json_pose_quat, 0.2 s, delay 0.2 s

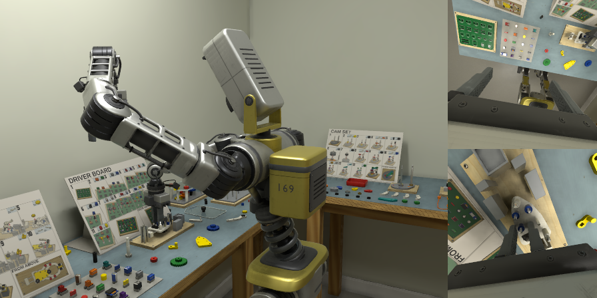R 555 -119 55, 0 0 -100, -97 24 0, 22. L 403 236 462, 0 0 -100, 0 -100 0, 110. Base. Camera -470 1035 629, 52 -83 -19, -85 -52 -2
{"right": {"position": [0.555, -0.119, 0.055], "rotation": [0.001, 0.618, -0.786, 0.001], "gripper": 0.022}, "left": {"position": [0.403, 0.236, 0.462], "rotation": [0.000, 1.000, 0.000, 0.000], "gripper": 0.110}, "base": [0.000, 0.000, 0.000]}

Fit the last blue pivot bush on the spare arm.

{"right": {"position": [0.556, -0.119, 0.061], "rotation": [0.000, 0.618, -0.786, 0.001], "gripper": 0.027}, "left": {"position": [0.403, 0.236, 0.463]}}
